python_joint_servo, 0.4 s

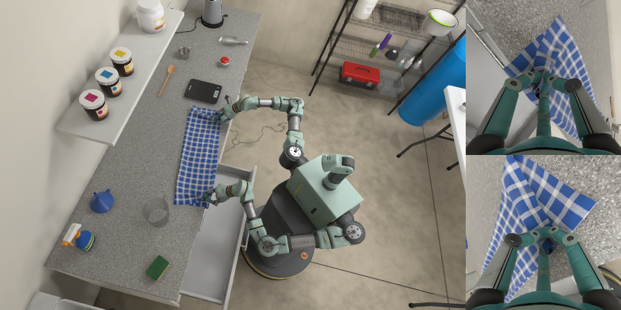R joints 98 138 -98 109 92 -56 -155, 150 -737 935, 54 -39 -74, -60 44 -67, 0, tips 0 -6 146, 7 0 147, -8 6 147. L joints 71 -20 -83 87 57 -96 -88, 457 -323 942, 57 -47 -67, 51 -43 74, 0, tips 0 6 147, 9 -5 147, -6 -2 147. Torso joints 333. Camera 765 154 2348, -34 -38 -86, -84 53 10
right.servo_j([1.709, 2.414, -1.707, 1.907, 1.605, -0.973, -2.714])
right.gripper.move(0.000)
right.move_thumb(0.000, -0.006, 0.146)
right.move_index(0.007, 0.000, 0.147)
right.move_middle(-0.008, 0.006, 0.147)
left.servo_j([1.237, -0.345, -1.443, 1.520, 0.994, -1.669, -1.543])
left.gripper.move(0.000)
left.move_thumb(0.000, 0.006, 0.147)
left.move_index(0.009, -0.005, 0.147)
left.move_middle(-0.006, -0.002, 0.147)
torso.move(0.333)

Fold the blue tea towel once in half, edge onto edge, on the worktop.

right.servo_j([1.721, 2.413, -1.731, 1.896, 1.585, -0.960, -2.723])
right.gripper.move(0.039)
right.move_thumb(0.000, 0.022, 0.126)
right.move_index(-0.027, -0.016, 0.115)
right.move_middle(0.025, -0.015, 0.116)
left.servo_j([1.238, -0.347, -1.444, 1.517, 0.994, -1.669, -1.544])
left.gripper.move(0.043)
left.move_thumb(0.000, -0.023, 0.126)
left.move_index(-0.028, 0.016, 0.114)
left.move_middle(0.029, 0.016, 0.114)
